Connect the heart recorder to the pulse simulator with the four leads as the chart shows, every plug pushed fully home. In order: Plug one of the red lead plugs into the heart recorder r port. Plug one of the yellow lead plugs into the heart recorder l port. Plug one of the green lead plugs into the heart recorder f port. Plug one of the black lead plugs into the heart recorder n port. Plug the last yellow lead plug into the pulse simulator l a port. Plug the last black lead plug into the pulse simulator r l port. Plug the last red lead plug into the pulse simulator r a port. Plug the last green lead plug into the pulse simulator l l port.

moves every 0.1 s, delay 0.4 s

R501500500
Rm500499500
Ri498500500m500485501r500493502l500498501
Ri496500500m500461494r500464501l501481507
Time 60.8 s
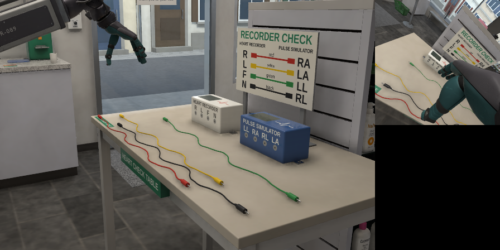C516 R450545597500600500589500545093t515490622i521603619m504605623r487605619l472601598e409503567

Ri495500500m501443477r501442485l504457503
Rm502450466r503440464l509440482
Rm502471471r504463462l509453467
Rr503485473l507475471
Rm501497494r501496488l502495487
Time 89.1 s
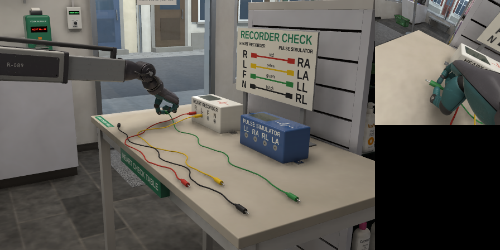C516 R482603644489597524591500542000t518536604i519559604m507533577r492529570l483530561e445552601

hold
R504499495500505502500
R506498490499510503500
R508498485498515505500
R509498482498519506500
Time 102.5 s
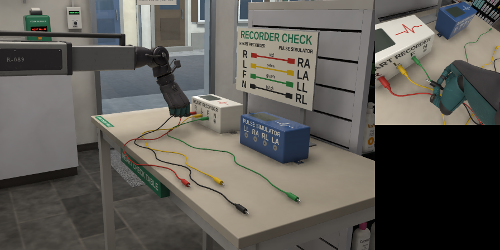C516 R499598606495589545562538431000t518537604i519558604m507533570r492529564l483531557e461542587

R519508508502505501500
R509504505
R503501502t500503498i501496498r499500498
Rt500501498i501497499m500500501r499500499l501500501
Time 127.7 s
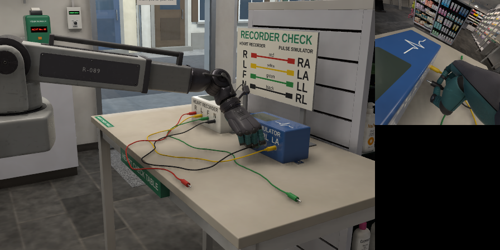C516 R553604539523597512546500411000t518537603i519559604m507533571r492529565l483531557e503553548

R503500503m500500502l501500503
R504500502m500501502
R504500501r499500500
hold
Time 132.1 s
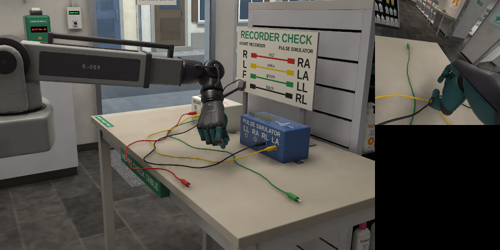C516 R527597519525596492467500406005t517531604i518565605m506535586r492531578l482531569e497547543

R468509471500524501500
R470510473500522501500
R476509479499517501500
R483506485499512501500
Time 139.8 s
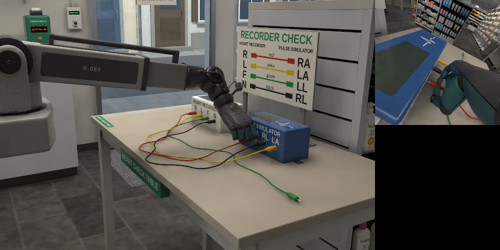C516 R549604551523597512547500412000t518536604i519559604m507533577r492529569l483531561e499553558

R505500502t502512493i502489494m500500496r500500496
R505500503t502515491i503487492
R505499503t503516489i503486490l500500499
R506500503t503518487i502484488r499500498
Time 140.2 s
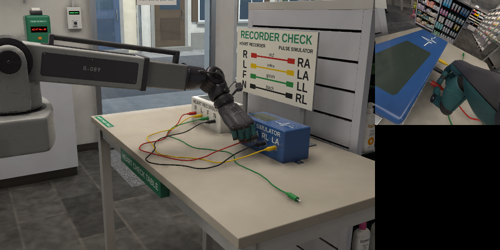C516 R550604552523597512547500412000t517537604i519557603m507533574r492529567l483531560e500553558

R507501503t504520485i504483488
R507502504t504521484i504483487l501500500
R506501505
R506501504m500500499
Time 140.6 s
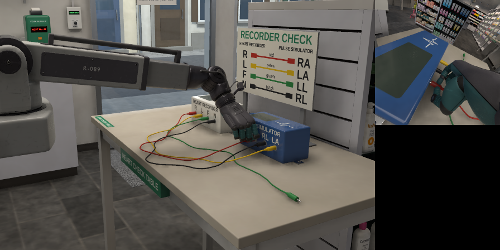C516 R551604552523597512547500412000t517537604i519556603m507533571r492529565l483531557e501552559

R506501504
hold
Rt504520485i504482486
hold
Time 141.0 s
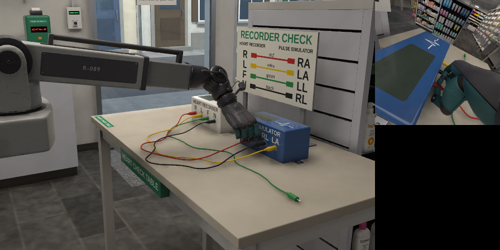C516 R552604553523597512547500412000t516538604i519557603m507533570r492529564l483531557e503553560

hold
R503502501t502511493i502490493
R500502500t501500500i499500500r500500501l500500501
R500502499t500499500i499501500r500500501l500500501
R499499499r500500499l501500500
R494489496500501501500t500499499i500501500r500500499l500500499
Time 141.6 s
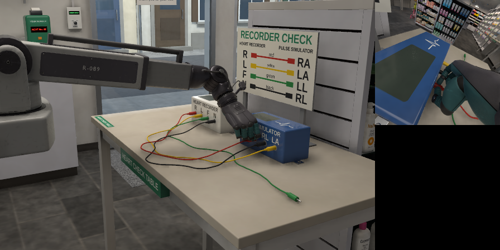C516 R552604553523597512547500412000t515538604i519557603m507533570r492529564l483531556e503553560

R489479491500504501500t500499499
R491477479500511501500t500495501i499505501m500500503r500500503l500500502
R496483469500519500500t501494501i499506501m500501510r500501507l500500508
R503492463500524500500i499505501m500501507r500501505l500500506
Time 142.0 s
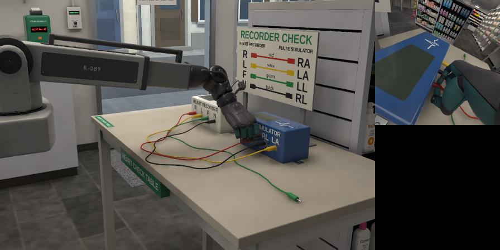C516 R551602553523597512547500412000t516536604i519558603m507533570r492529564l482531557e501551559

R508499462499527500500t501498499m499502510r499502509l500501508
R511503460499528501500m499502507
R511504460499528501500m499502507r499502506l500502504
R511505460499528500500m500501503r500501503l500501502
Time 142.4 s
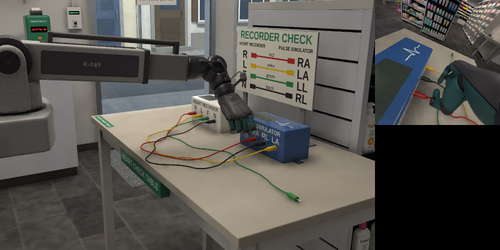C516 R548595541525597507525501403003t517531605i518564604m507533577r492529570l482530562e502545554

R511505461499528500500m500501503l500501504
R511505460500528501500m500501502
R511504459500527501500
R512504458499527500500
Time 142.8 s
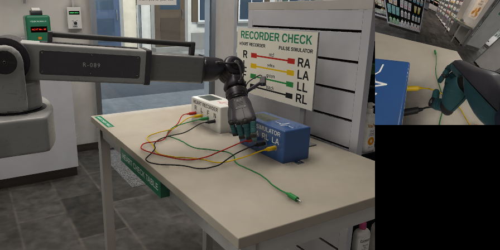C516 R551596526526597498490500401005t517530604i518565605m506535585r491531577l482532567e512545549

R512504458499527500500
R512506456500528500500
R512507454500527501500
R511509455499524501500
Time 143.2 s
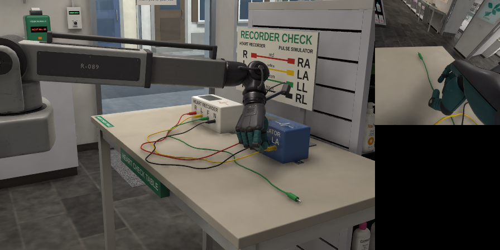C516 R555598509522597488452501412005t517530604i518565605m506536587r491531578l482532570e528547538

R510510459499521500500
R508509467500516500500
R507507476500511500500
R504504487500506500500
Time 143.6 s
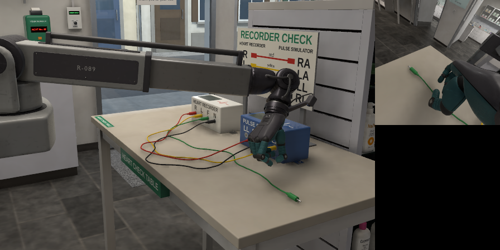C516 R559600489516597480422500438005t517530604i518565605m506536587r491531578l482532570e544549520

hold
hold
R500500501
R501501500
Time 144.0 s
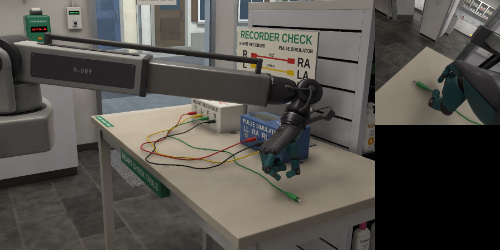C516 R561604476511597477410500456005t517530604i518565605m506536587r491531578l482532570e554553505

R503505496
R506509492
R508513489499499500500
R508514489
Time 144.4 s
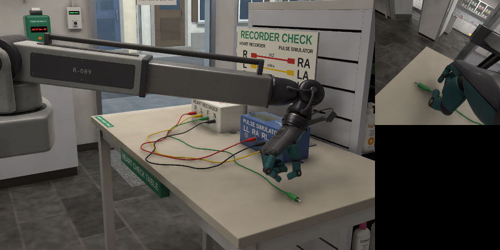C516 R561604476511597477410500457005t517530604i518565605m506536587r491531578l482532570e555553503

R505514491
R503512494t500501500i500499500
R501509498t500505501i500496500
R500506500
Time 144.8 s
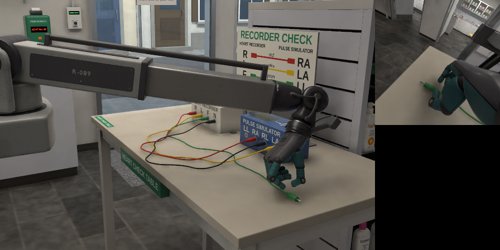C516 R564609472511597476410500456005t517530604i518565605m506536587r491531578l482532570e557558500

R500503500t500504500i500495499
Ri501495499
Ri501495499
Rt500498500i500499500
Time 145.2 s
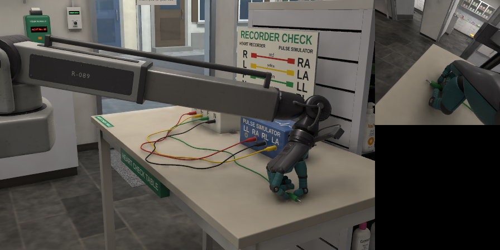C516 R565613470511597476410500456000t518534604i518562605m506536587r491531578l482532570e558561499

Rt500501499i500498498m500499498r500499498l501500499
Rt501504498i501496497m500498496r500499496l501499496
R501497501t501505498i501495497m500498496l502499496
R501492501t500506498i501494497m500498496r500499496l502499496
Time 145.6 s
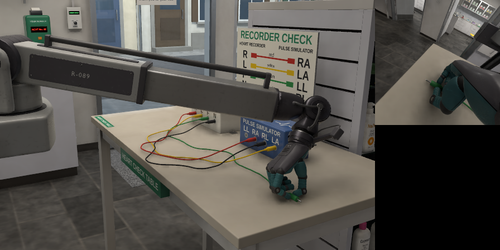C516 R565613470511597476410500456000t518535603i519559604m506536587r491531578l482532570e558561499

R500484503t500504499m500498496r500499496l502500496
R499479506t500502500i501496499m500499496r500499496l501499496
R497477509t500501499i501497499m500499496r500499496l501499497
R496479510m500499496r500499496l500500498
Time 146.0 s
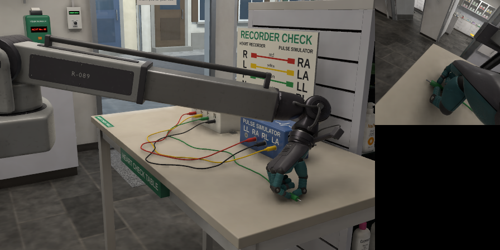C516 R565612470511597476410500456000t518536603i519558603m506534583r492530575l483531566e558561499

R497487508m500500497r500500496
hold
hold
hold
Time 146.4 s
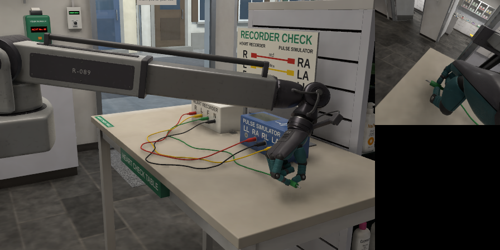C516 R564603473511597476410500456000t518536604i519559604m506532577r492529570l484530561e557552502

R496499509500495500500
R490498519500489500500
R484497531500484500500
R481497538500480500500t500502499i500496498l500500502
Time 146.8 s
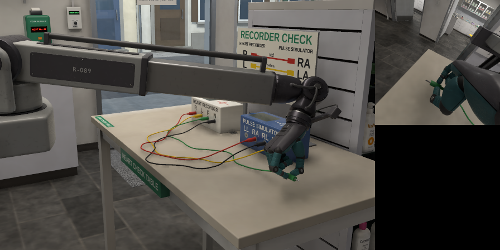C516 R563602474511597476410500456000t518536604i519559604m506533576r492529569l483531560e556551502

R477498545500476500500t500503498m500500499r500500497l500500501
R475499549500474500500i500495497m500500497l501500499
R475498551500473500500t500504497i501494497r500500496l501500498
R476496550500473501500t500505497m500500496r500500496l501500498
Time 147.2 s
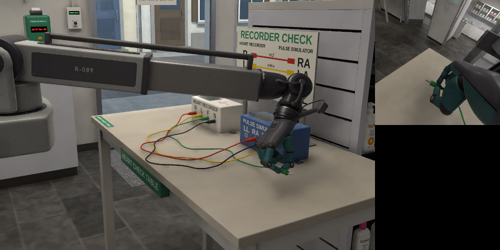C516 R558601486516597480422500438000t518536604i519559604m506533576r492529569l483531560e545550515

R476497550500473501500i501493496
R476497549500473500500r500500497l500500499
R475498550501473500500
R474498551501472500500m500500499
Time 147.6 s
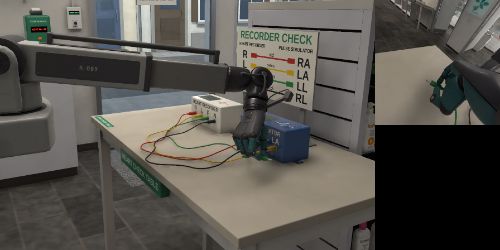C516 R549599507522597487452499413000t518537603i519558604m507533572r492529566l483531558e523549535

R475498550501473500500
R477499549501473501500
R484502549500473501500
R492505547500473500500
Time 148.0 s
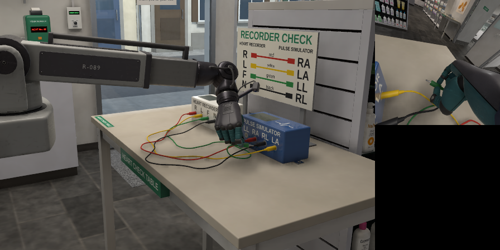C516 R539598529526597496490499401000t518537604i519558604m507533571r492529564l483531557e502548550

R507510540501477500500
R520513531501482501500
R524513521501489501500
R519510512501494500500
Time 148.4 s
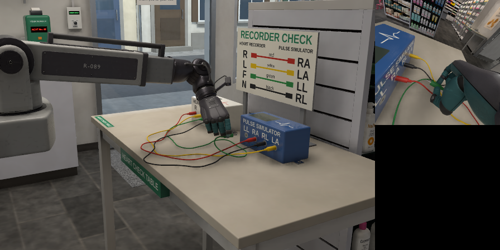C516 R532599548525597505524498403000t518537604i519558604m507533570r492529564l483531557e489548559

R511506504501497499500
Rt501504497i501495497
R501500499501500500500t501502498i501497498
Ri500497499m500500502r499501500l501500502
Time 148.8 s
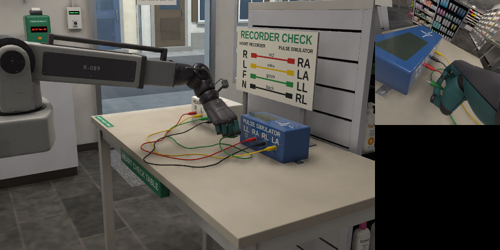C516 R540604560522597511546499411000t518537604i519558604m507533570r492529564l483531557e491552566

Rm500500504r499501501l501500503
R502500500t500501498m500500504r499500502l501500504
R505500501m500500504r500500502
R507501502
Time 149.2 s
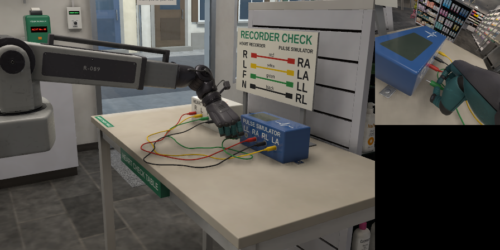C516 R540604560523597512547500412000t518537604i519559604m507533570r492529564l483531557e491553565

R507501503t500501499r500500501l501501503
R505500503m500501502
R504500502
R504500501t499501499
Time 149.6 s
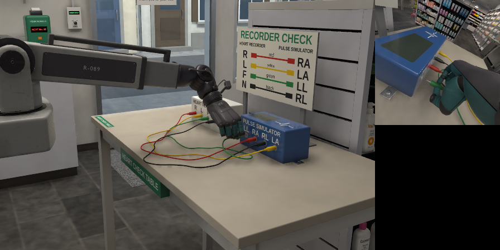C516 R542604561523597512547500412000t518537603i519559605m507533575r492529567l483531560e492553566

R503501501
hold
hold
R501500500
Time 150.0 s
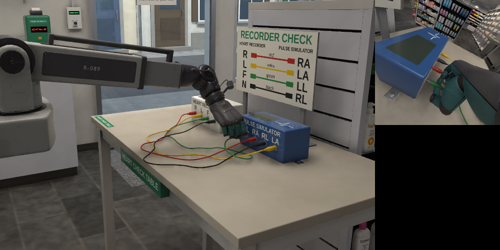C516 R543604562523597512547500412000t518537603i519559605m507533577r492529569l483531562e494553567

Ri501496497m500500501r499500500l500500502
R501499500t501505497i502493495r499500499l501500501
Rt501508495i502490493m500500498r500500497l501500499
R502499501i502490494m500499496r500499496l501500497
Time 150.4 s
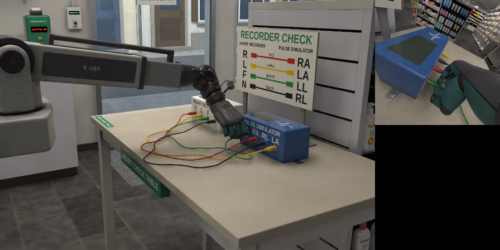C516 R544604562523597512547500412000t518537603i519559605m507533577r492529569l483531562e495553567

R503499501t501509495m500499496l501500497
R504499502t501510494i502490495m500499496r500500496l501500498
R505500502t502512492i502488493m500500497l501500498
R505500503t502515491i502487492m500500497r500500497
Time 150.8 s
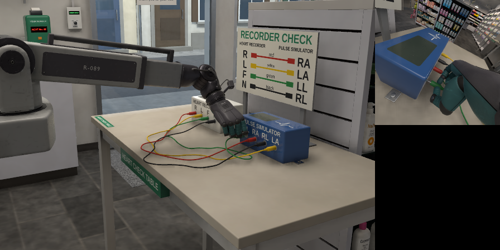C516 R544604562523597512547500412000t518537603i519558603m507533576r492529569l483531561e495553567

R505499503t503517488i503485490
R506500503t503519486i504484489
R507501503t504520484i504483487
R507502504
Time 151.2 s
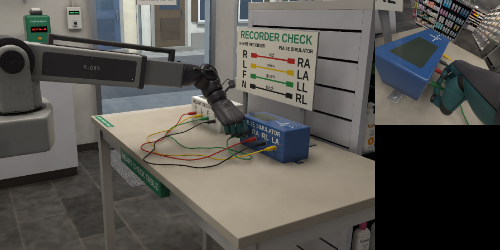C516 R545604563523597512547500412000t517537604i519556603m507532571r492529565l483531557e496552568

R507502505
R506501504
R506501503
hold
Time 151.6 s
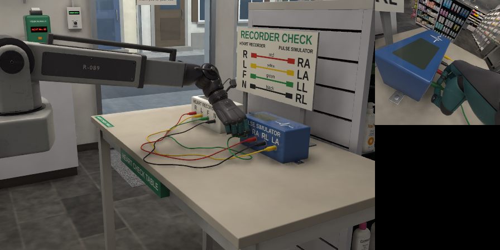C516 R546604563523597512547500412000t516537604i519556603m507532570r492529564l483531557e497552568

Rt504519486i504482486
hold
hold
R503501501t502510494i502490494
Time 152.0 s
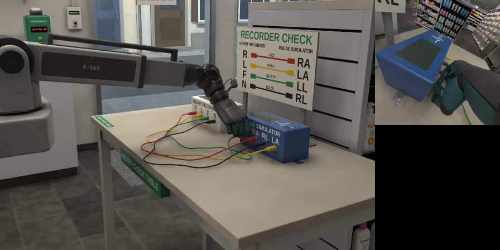C516 R547604564523597512547500412000t516538604i519557603m507532570r492529564l483531557e498553569

R500501499t501500500i499500500r499500500l499500500
R499501499t500499500i500501500r500500501l500500501
R499500499r501500500l501500500
R494491496t500499499i500501500r501500500l501500500
R489481493t500500499i500499500r500500499
R482471489t500496500i499504501m500500503r499500502l500500502
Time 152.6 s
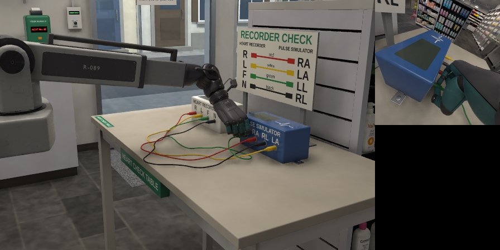C516 R546604564523597512547500412000t516537605i519557603m507532570r492529564l482531557e498552568

R478466486t501493501i499507501m500502506r499501506
R474468484t501491500i499510501m500501507l500501506
R475473484t500490500i498511501m500500508l500500508
R479479487t500490501i499511500m500501507r499502507l500501509
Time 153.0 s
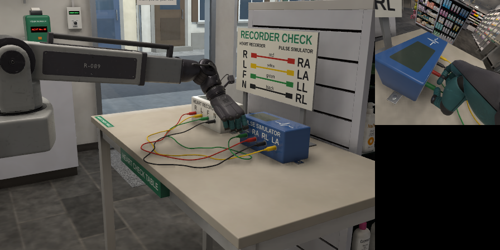C516 R542596561523597512547500412000t516535604i519559604m507532571r493529565l483531557e493546566

R484485490t499490502i498511500m499503508r499502507l500501507
R492492495i499507501m499503506r500501503l500502505
R498497498r500500502l500501502
Rl500501502
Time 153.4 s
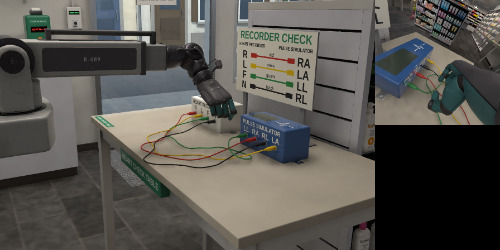C516 R531584555523597512547500412014t516523605i517572605m507533580r492530573l482531565e482536560

Rt500499500
hold
Rl500500501
hold
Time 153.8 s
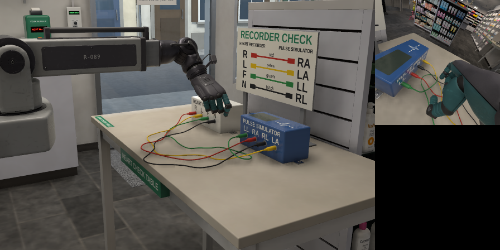C516 R529582554523597512547500412026t516517607i516579606m506536586r491531578l482532569e479534559

hold
hold
hold
hold
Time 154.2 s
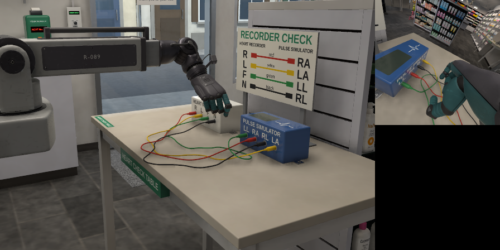C516 R529582554523597512547500412026t516516607i516579606m506536586r491531578l482532570e479534559

hold
hold
hold
hold
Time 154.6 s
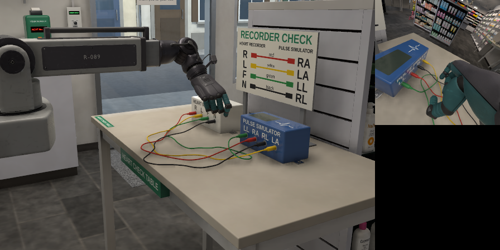C516 R529582554523597512547500412026t516516607i516579606m506536586r491531578l482532570e479534559

done
